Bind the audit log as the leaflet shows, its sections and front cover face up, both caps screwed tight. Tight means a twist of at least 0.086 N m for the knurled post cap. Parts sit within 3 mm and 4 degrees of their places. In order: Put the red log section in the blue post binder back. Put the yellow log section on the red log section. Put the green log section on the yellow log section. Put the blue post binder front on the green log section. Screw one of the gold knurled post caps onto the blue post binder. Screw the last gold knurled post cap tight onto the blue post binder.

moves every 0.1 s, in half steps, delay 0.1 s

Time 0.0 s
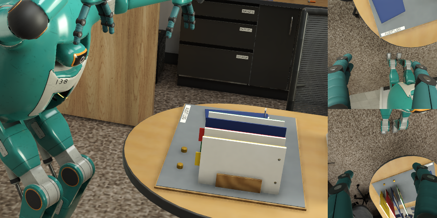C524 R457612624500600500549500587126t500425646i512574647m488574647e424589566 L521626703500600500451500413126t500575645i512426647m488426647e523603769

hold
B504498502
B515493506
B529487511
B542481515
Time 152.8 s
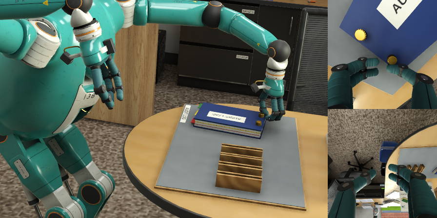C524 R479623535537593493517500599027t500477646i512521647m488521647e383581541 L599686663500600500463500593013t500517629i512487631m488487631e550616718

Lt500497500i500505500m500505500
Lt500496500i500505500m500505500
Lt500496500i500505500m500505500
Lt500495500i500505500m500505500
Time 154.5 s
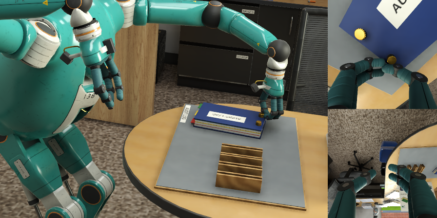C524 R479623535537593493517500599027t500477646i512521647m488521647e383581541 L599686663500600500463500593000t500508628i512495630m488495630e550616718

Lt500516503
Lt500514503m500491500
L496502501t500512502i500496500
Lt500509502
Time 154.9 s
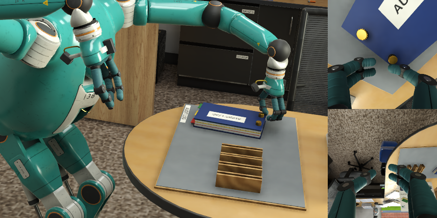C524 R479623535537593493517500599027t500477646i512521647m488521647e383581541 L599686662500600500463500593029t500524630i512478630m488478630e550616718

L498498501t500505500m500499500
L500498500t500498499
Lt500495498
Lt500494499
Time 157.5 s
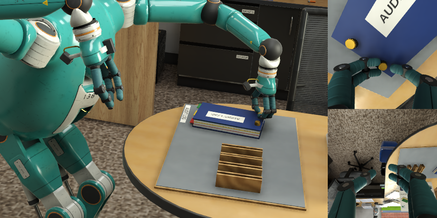C524 R479623535537593493517500599027t500477646i512521647m488521647e383581541 L593686665500600500466500594017t500524629i512487631m488492631e549615724

Lt500495499i500503499m500501499
Lt500488496i500508496m500505496
Lt500482492i500514493m500510493
Lt500482490i500517491m500513491
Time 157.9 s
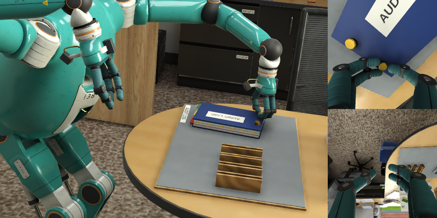C524 R479623534537593493517500599027t500477646i512521647m488521647e383581541 L593686665500600500466500594008t500516627i512488630m488495629e549615724

L499500503i500517490m500511493
L498502501500508500500t500483490i500520489m500511494
L498502501500546500500t500483489i500521487m500507499
L497502499500586500500t500485491i500521489m500504500
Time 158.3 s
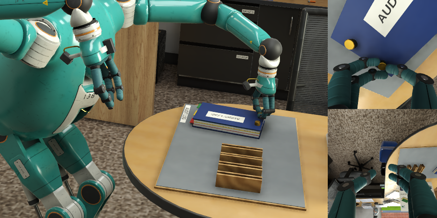C524 R479623535537593493517500599027t500477646i512521647m488521647e383581541 L593686665500600499479501598001t500514628i512487632m488504623e549615725

L497502499500608500500t500483489i500523486m500505499
L499504498500608500500
L501504496500584500500t500482488i500518489m500505499
L500506492500558500500t500483489i500508497m500507498
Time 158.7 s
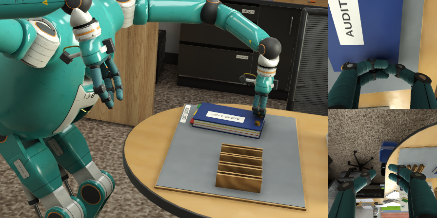C524 R479623535537593493517500599027t500477646i512521647m488521647e383581541 L593686666500600500547500588000t500511627i512503624m488506623e549616726

L497506490500544500500
L495506491500540500500i500508497m500507499
L494506489501538502500t500483489m500507498
L493506490501544502500
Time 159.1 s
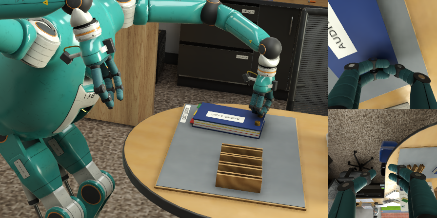C524 R479623535537593493517500599027t500477646i512521647m488521647e383581541 L593686666500600500570500571000t500510628i512505626m488507624e549616725

L493506490500570500500i500508495
L492508494500598500500t500482488e501500497
L492508496501612502500e499498498
L490508495501614502500
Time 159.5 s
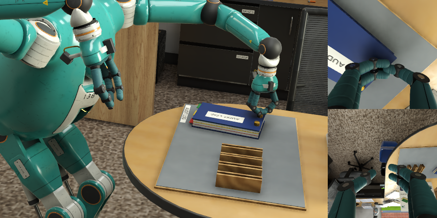C524 R479623535537593493517500599027t500477646i512521647m488521647e383581541 L593685666500600500599500516000t500510629i512505627m488507625e549616726

L488508495501600502500
L491508499500582500500
L493508498500558500500
L491508499501538502500
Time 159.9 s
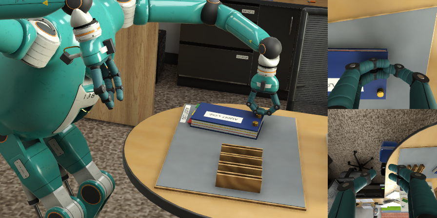C524 R479623535537593493517500599027t500477646i512521647m488521647e383581541 L593686666500600499590499456000t500509629i512505627m488507625e549616726

L491508499503528501500
L491508499502526499500
L492508501500526500500
L492508501501526502500
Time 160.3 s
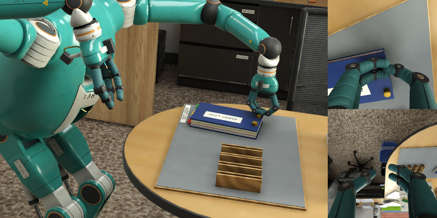C524 R479623535537593493517500599027t500477646i512521647m488521647e383581541 L593686666501600500581499442000t500509629i512505627m488507624e549616726

L492508501501526502500t500489493i500500498m500498501
L492508501501526502500
L490508501503526501500
L492508501502526499500t500486490i500505496m500503500
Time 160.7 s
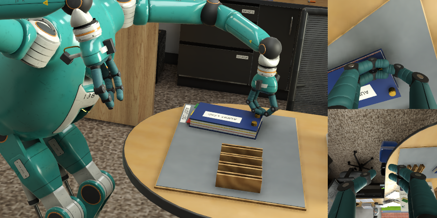C524 R479623535537593493517500599027t500477646i512521647m488521647e383581541 L593686666500600500570500428000t500508628i512503627m488504624e549617726

L492508501500526500500t500484488i500510494m500509498
L492508502501530502500t500485489i500509495m500508498
L494508502501548502500t500490493i500503498m500502501
L494508502500562500500t500493496i500499500m500497503
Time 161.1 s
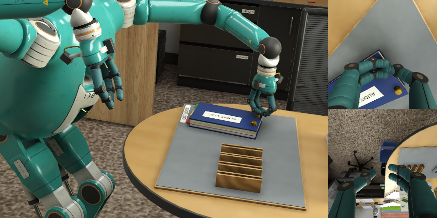C524 R479623535537593493517500599027t500477646i512521647m488521647e383581541 L593686666500600499545499411000t500508629i512504627m488505624e549617726

L494508502502552499500
L492508502503536501500t500490493i500502498m500500501
L492508502503528501500t500488491i500505496m500502500
L492508502500526500500t500487490m500503499
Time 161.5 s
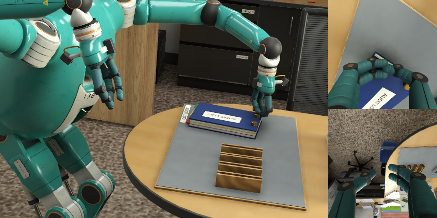C524 R479623534537593493517500599027t500477646i512521647m488521647e383581541 L593686666500600500523500403000t500508628i512502627m488504624e549617726

L492508502500526500500t500486490i500506495m500504499
L493508504501526502500t500486490i500507495
L495508504501526502500t500486490m500505499
L495508504502526499500
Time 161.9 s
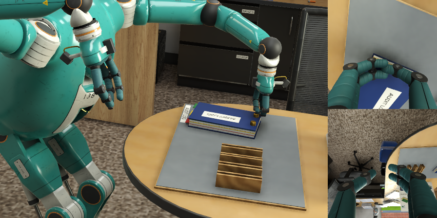C524 R479623534537593493517500599027t500477646i512521647m488521647e383581541 L593686666500600499505499400000t500506628i512503627m488504624e549617726

L495508504502526499500t500487491i500506496m500504499
L495508504500526500500t500488491
L495508504501526502500
L495508506503530501500e499496503
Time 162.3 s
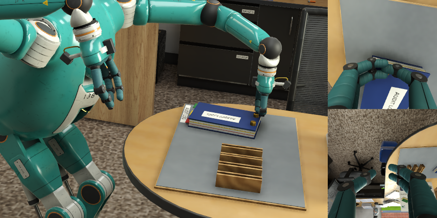C524 R479623535537593493517500599027t500477646i512521647m488521647e383581541 L593686666500600500484500401000t500506628i512503627m488504624e549617726

L495508506502546499500e501496502
L495508506500564500500e499500504
L495508506501574502500
L497510505500576500500m500504499
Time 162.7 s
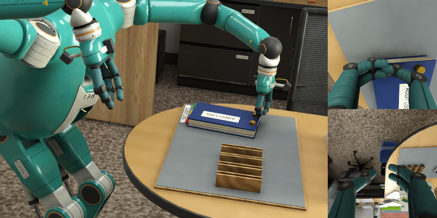C524 R479623534537593493517500599027t500477646i512521647m488521647e383581541 L593685666500600499448500415000t500506627i512503627m488504624e549617726

L497510505502574499500
L495510506502560499500
L495510506502532499500t500489492i500505497
L496510508
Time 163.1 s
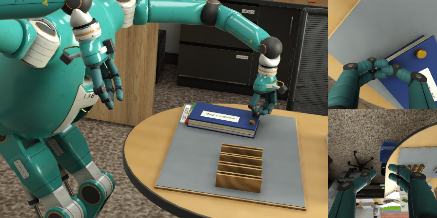C524 R479623534537593493517500599027t500477646i512521647m488521647e383581541 L593685666501600499419500442000t500505627i512503626m488503624e549617725

hold
L500500500500500500500
Lt500491492i500504497m500503499
Lt500492493i500503498m500502500
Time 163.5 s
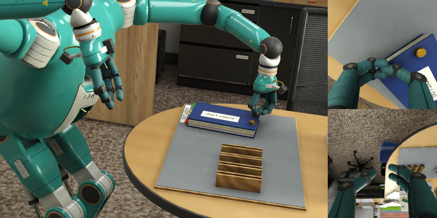C524 R479623535537593493517500599027t500477646i512521647m488521647e383581541 L593685666500600500418500442000t500505627i512502627m488503625e549617725

hold
Lt500491492i500504497m500503499
Lt500492492m500502499
Lt500495494i500501498m500500501
Lt500497496i500499500m500498502
Lt500500498i500497501m500496503
Lt500504499i500493502m500492504
Lt500513502i500483504m500482506
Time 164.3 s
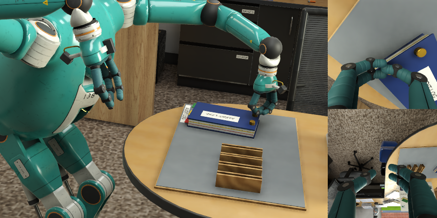C524 R479623535537593493517500599027t500477646i512521647m488521647e383581541 L593685666501600499418500442000t500506627i512499626m488501625e549617725

L500502500t500520503i500477504m500474505
Lt500520504i500479503m500478503
Lt500518505i500487501
Lt500513504i500495500m500495500
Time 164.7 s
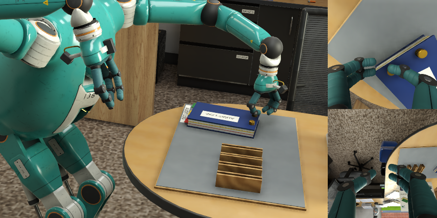C524 R479623535537593493517500599027t500477646i512521647m488521647e383581541 L594685666501600499418500442030t500523628i512476631m488476630e549617725

L496506501t500509504i500499500
hold
Lt500505503i500501500m500501500
L496508499t500504503
Lt500503503
Lt500502504
Lt500502504i500501500m500501500
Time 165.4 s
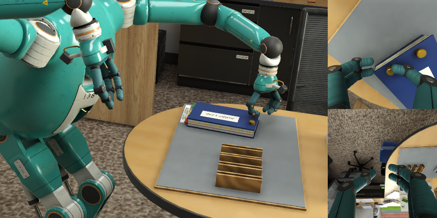C524 R479623535537593493517500599027t500477646i512521647m488521647e383581541 L594685665501600499418500442032t500525629i512476630m488476630e549617725

Lt500502504
Lt500502504
Lm500501501
hold
L499510503
L495512504
L491512505
L485512505
